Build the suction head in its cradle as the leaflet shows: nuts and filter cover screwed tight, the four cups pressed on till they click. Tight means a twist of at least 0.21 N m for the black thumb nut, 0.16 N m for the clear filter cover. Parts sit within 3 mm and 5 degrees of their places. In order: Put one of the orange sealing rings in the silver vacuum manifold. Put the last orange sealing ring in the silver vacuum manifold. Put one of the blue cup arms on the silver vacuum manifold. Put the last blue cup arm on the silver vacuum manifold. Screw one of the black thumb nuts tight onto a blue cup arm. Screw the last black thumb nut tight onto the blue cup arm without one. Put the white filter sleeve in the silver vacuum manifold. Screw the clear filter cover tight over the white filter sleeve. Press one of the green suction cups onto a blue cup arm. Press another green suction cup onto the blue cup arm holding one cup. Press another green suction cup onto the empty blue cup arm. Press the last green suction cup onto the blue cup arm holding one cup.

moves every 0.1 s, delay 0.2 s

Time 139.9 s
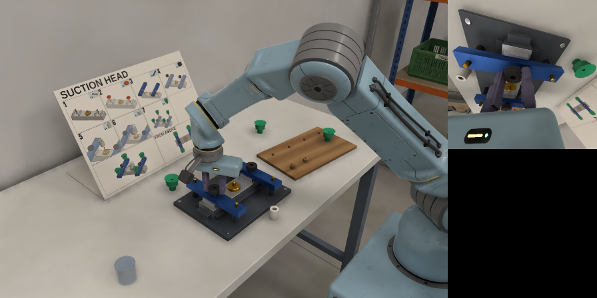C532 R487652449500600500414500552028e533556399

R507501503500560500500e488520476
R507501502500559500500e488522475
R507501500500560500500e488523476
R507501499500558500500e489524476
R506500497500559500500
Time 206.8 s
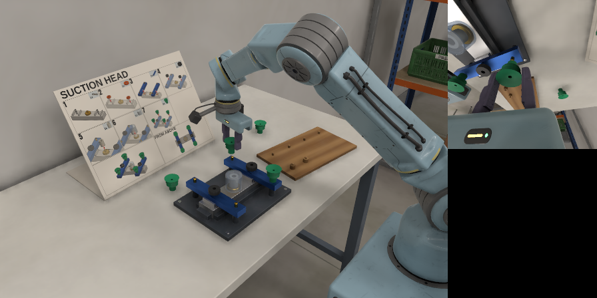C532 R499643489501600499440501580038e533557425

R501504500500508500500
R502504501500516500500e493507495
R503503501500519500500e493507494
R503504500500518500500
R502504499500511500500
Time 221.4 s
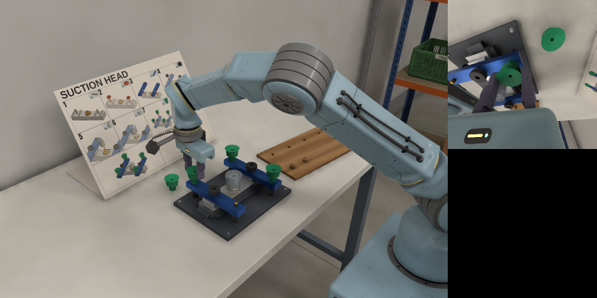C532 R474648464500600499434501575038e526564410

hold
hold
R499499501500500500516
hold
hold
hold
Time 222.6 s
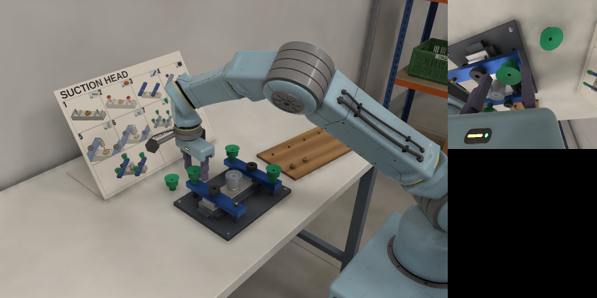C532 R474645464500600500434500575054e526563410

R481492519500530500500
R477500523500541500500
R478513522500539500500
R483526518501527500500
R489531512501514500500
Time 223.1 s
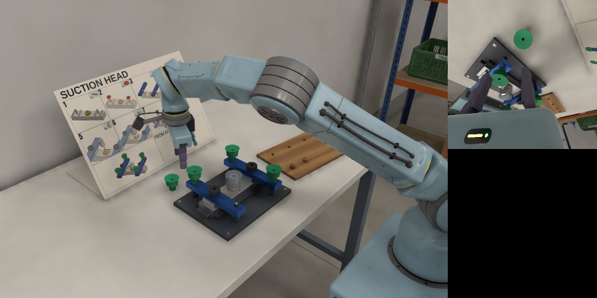C532 R464643474500600500485500599054e519575415

R494528505500505501500
R497520501e494513499
hold
hold
hold
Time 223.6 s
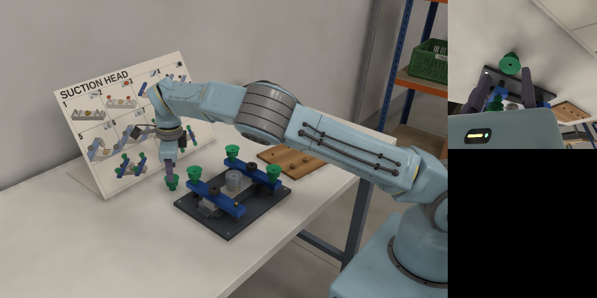C532 R461655477500600500498500600054e514585418

R500501500
hold
hold
hold
R500505500
R499511500
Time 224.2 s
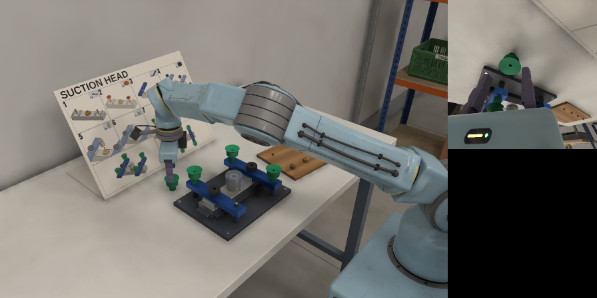C532 R461655477500600500498500600054e514585418

R499513501
R499512501
R500510500
R500508500
R500506499
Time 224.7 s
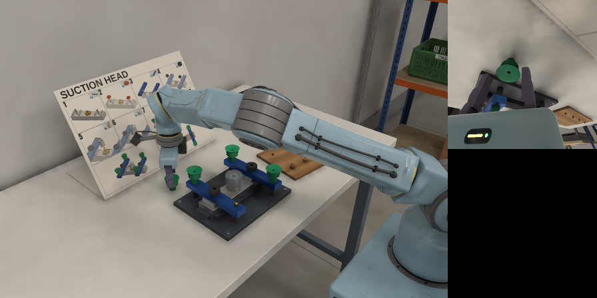C532 R461660477500600500498500600054e513588418

R500504498
hold
hold
hold
R500500500500500500480
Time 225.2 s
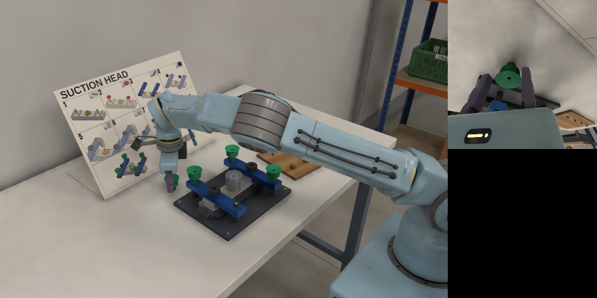C532 R461663477500600500498500600054e512589417

hold
hold
hold
hold
hold
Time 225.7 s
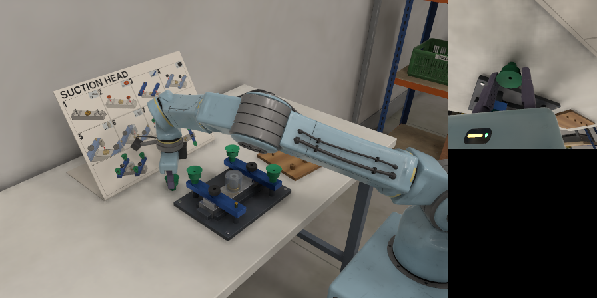C532 R461663477500600500498500600038e512589417

R500500500500500500495
hold
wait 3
R500490500
R500479499
R503465496
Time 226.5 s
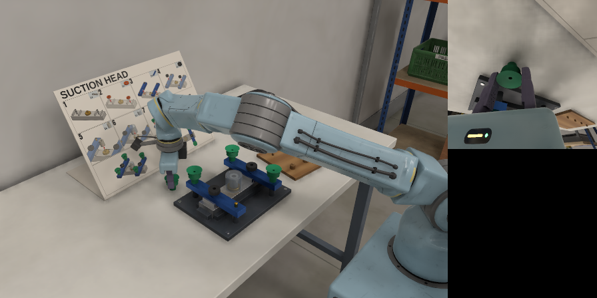C532 R461661477500600500498500600038e513588417

R506454492
R512447487
R519449483500499499500
R528461478500493499500
R536473473500487499500
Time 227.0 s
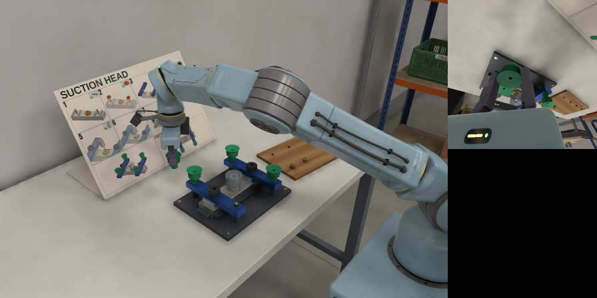C532 R466637471499600500497500600038e520572412

R540484467500486499500e531463467
R542493463500487499500e533467466
R543500461500486499500e536469469
R544506464500486499500
R538518468500490499500
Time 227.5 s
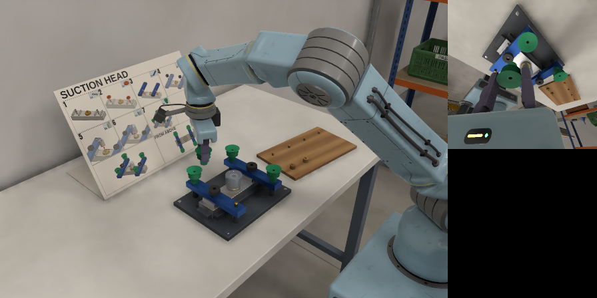C532 R487629453500600500472499596038e538552395

R530528473500495499500
R518529482
R507523492
R501513498
hold
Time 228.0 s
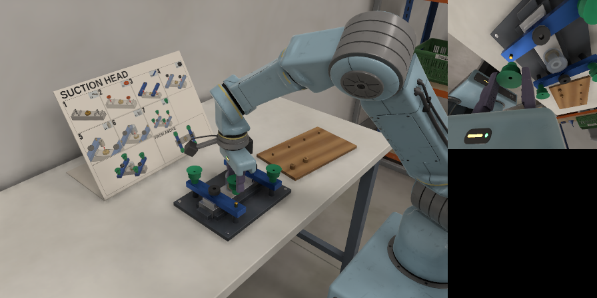C532 R500641441500600501463500593038e545548387

R501500500
hold
hold
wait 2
R499504499500499501500
R499507498501499502500
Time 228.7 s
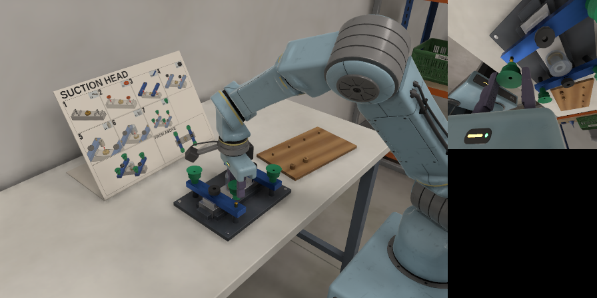C532 R501642441500600500463500593038e545548387

R499507498
R500504499501502500500
R501503500500509500500
R502503500500515500500
R503504500500518500500
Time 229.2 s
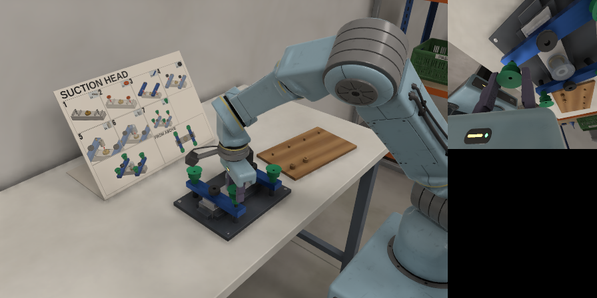C532 R500645440499600502468498595038e543549386

R502504500500518500500
R501503500500511500500
hold
hold
R500496499
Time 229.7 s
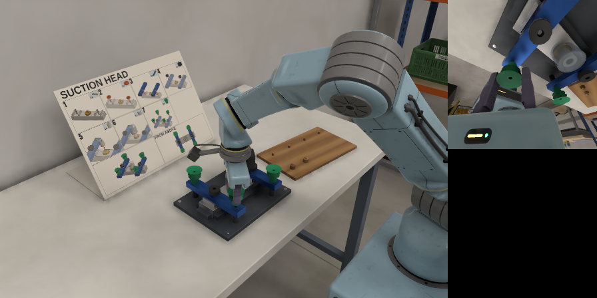C532 R502646440500600502490498600038e542552383

R500490499
R500491500
hold
R500500500500501500500
hold
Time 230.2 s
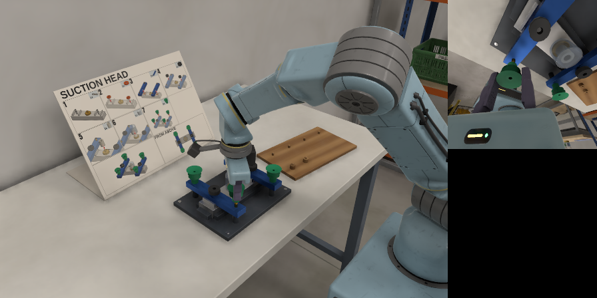C532 R501643440499600502490498599038e543551383

hold
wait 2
R500502500
R501504501500500501500
R501505501
R500504501500498500500
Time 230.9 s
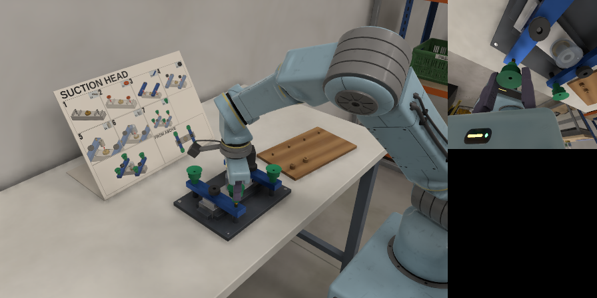C532 R502644440499600502491498600038e543551382

R498503500500491500500
R496503499500485500500
R496503498500482500500
R496504498500482500500
R497503498500488500500
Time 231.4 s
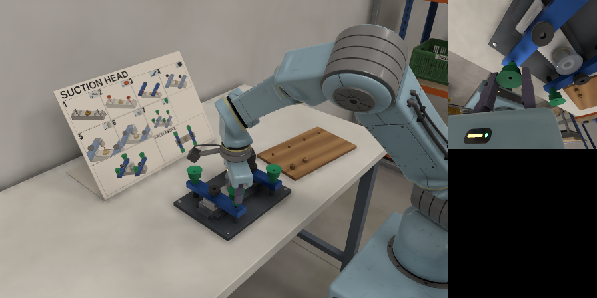C532 R501646440498600502476498597038e543550385

R498503499
hold
hold
R499503499499497501500
R499505499499493501500
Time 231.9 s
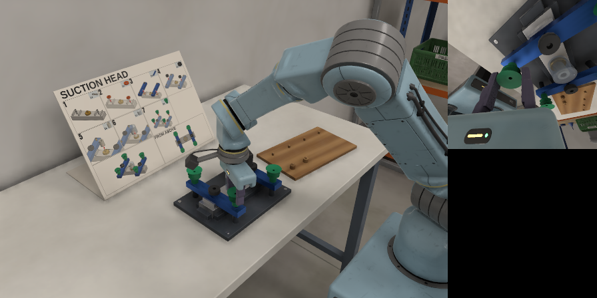C532 R500647440499600502462498592038e543549387

R499506499
R500504499500498500500
R500504499
R500503499
R500502499
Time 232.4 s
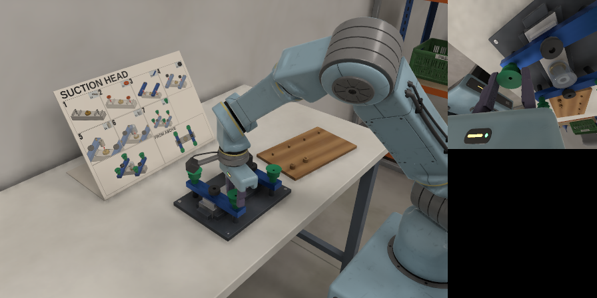C532 R500648440497600501456498590038e543549388

R500500499
hold
R500499499
hold
hold
hold
R500499499500500500522
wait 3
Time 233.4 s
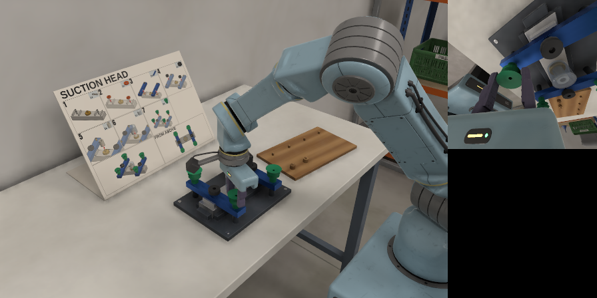C532 R500648440497600501455498589048e543549388

hold
hold
R499494500
R499485501
R500471501
R500458500
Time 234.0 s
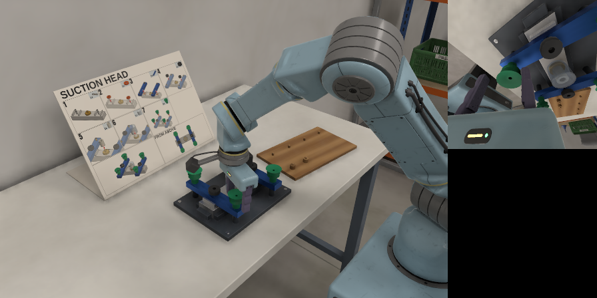C532 R500646440498600501455498589060e545548388

R502451498500501499500e525483497
R506449496e528483497
R507457495500500498500
R506467496
R504481497
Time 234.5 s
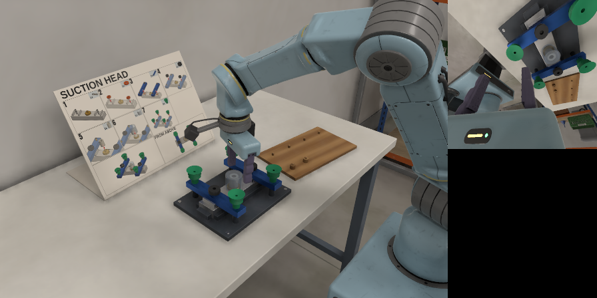C532 R501622439498600501456499590060e558539388

R502493498
hold
hold
hold
hold
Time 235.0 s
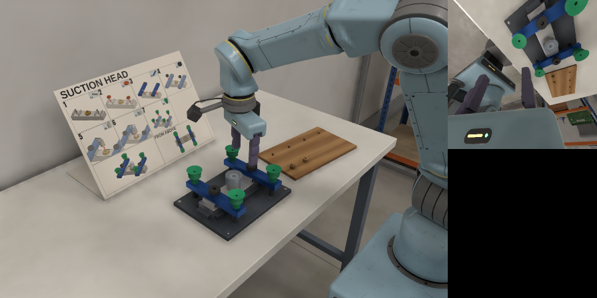C532 R503615438500600501456499590060e562537388

hold
hold
hold
hold
hold
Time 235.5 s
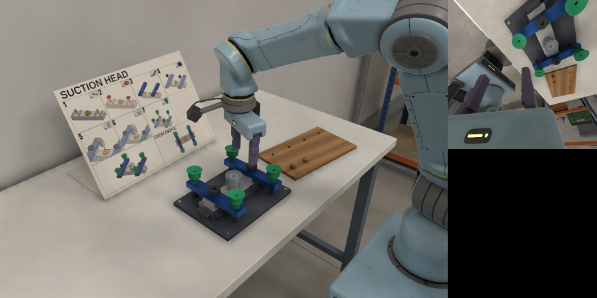C532 R503615438500600501456499590060e562537388

hold
hold
hold
hold
hold
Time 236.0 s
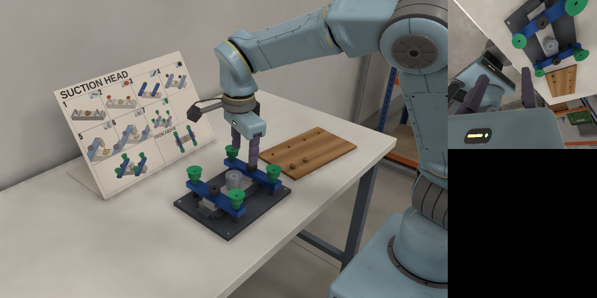C532 R503615438500600501456499590060e562537388

done
